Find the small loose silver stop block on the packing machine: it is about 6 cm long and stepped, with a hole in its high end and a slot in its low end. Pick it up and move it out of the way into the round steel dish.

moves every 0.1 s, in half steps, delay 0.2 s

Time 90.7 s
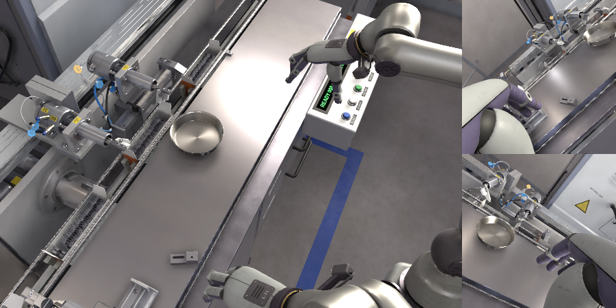C556 R555678421501600500417500556106t516488636i528615637m505616638r482616634 L513683297500600499583500444106t517512636i528385637m506384638r482384634

hold
Rm500499500
Rm500481500r501490502
Rm500458495r504459498
Rm500436476r506432479
Rm500442461r505433459
Rm500466468r503461465
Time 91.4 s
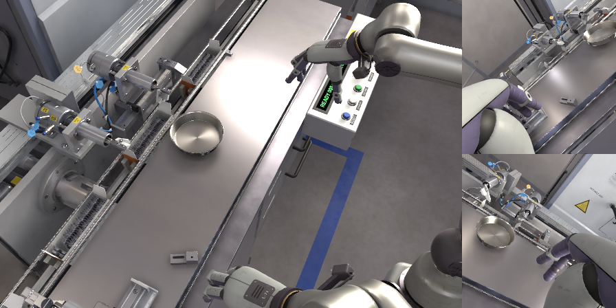C556 R555678421500600500417500556082t516488636i528615637m505558624r487558624 L513683297500600499583500444106t517512636i528385637m505384638r482384634

Rr501484475
Rm500497495r500495488
Ri500499500
R494502494500498500500t500506501i499494501r500499497
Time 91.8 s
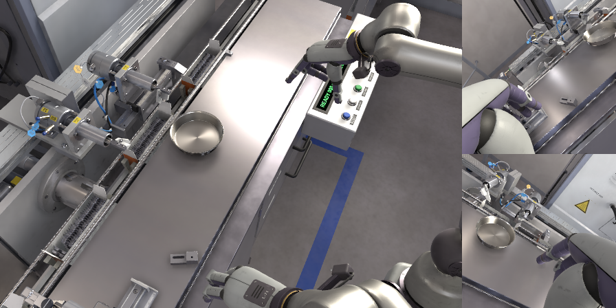C556 R555678421500600500417500556072t517488636i528615637m505537600r489532591 L513683297500600499583500444106t517512636i528385637m506384638r482384634

R488508484500496500500t500511501i499489501
R473516469500490500500t500513501i499487501
R457526451500482500500t500512500i499489500
R441530438500474500500t500511500i499490500
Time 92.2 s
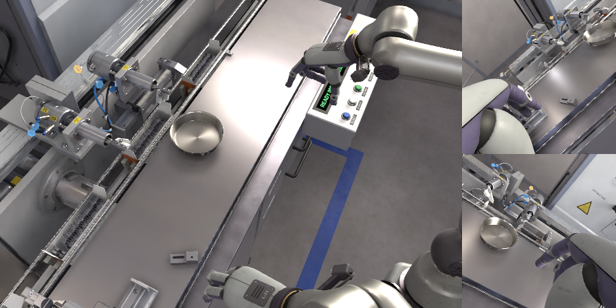C556 R552680418500600500415500553055t517498637i527604639m506536599r489531589 L513683297500600499583500444106t517512636i528385637m505384638r482384634

R436532429498470501500t500511500i499490500
R434534426498466501500t500512500i499490500
R434534426498464501500t500511500i499490500
R436532429498464501500t500498500i500498500
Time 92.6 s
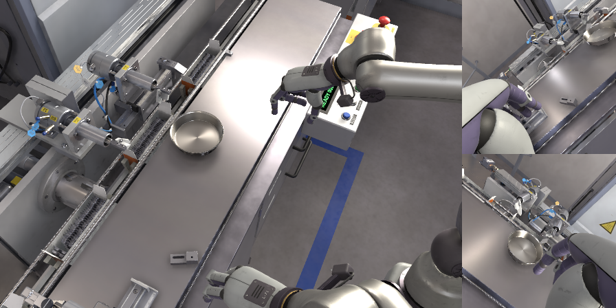C556 R537688401501600501405500530032t517514637i526589639m506536599r489531588 L513683297500600499583500444106t517512636i528385637m506384638r482384634

R438530433498462501500t500503499i500495499m500500498r500500498
R440528436498462501500t500500499i500496500m500500499r500500499
R444528441498464501500t500504500i500495500r500500501
R446528442498462501500t500504500m500500501r500500501
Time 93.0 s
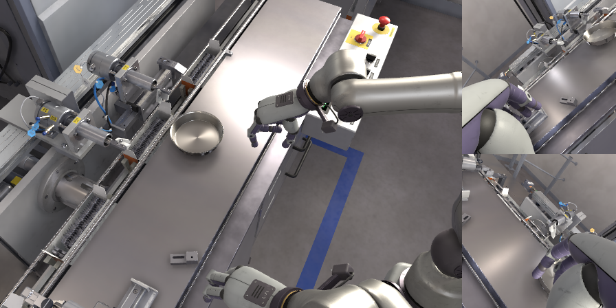C556 R526694387500600500400500506026t517517636i525583638m506536598r489531587 L513683297500600499583500444106t517512636i528385637m506384638r482384634

R447524443498462501500t500506500i499494499m500500499r500500499
R447524443498464501500t500501500i500499500m500500501r500501500
R451526446498464501500t500500501i500501500r500500501
R452528447498464501500t500499500m500500501r500500501
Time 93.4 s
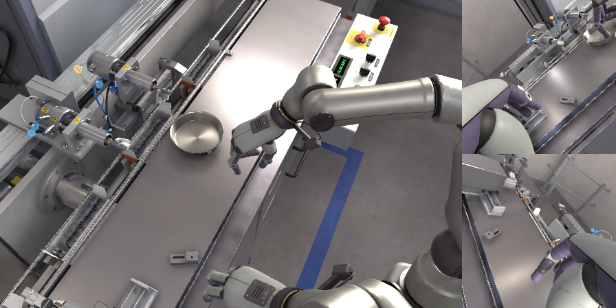C556 R514700374500600500403500477019t517522636i525578638m505536598r489531588 L513683297500600499583500444106t517512636i528385637m506384638r482384634

R452528447498464501500
R455528448498464501500
R456528450498464501500
R455526452498464501500
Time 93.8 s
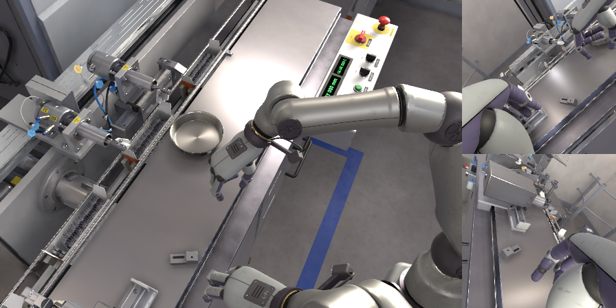C556 R503707361500600499415500448021t517521637i525581638m506536599r489531589 L513683297500600499583500444106t517512636i528385637m506384638r482384634

R455526452498464501500
R457528451498462501500
R461528454498464501500
R462530455498464501500
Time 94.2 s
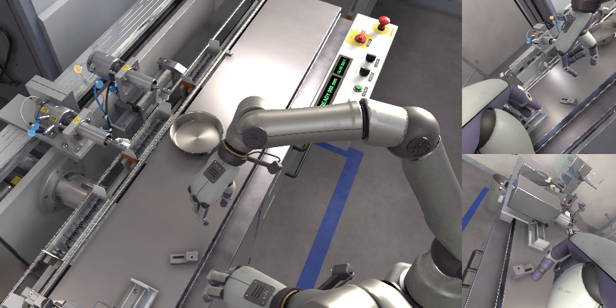C556 R493712350500600499433499426021t517521637i525581638m506536599r489531589 L513683297500600499583500444106t517512636i528385637m506384638r482384634

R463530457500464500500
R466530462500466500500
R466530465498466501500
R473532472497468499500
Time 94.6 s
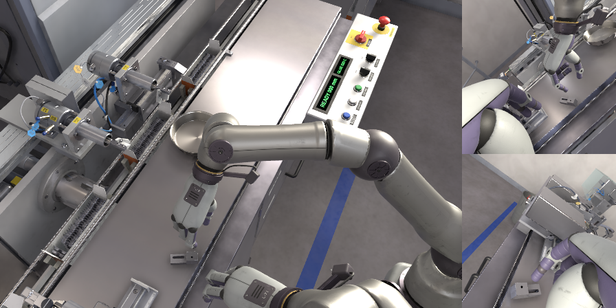C556 R487718342500600499452499412022t517521637i525581638m505536599r489531589 L513683297500600499583500444106t517512636i528385637m506384638r482384634

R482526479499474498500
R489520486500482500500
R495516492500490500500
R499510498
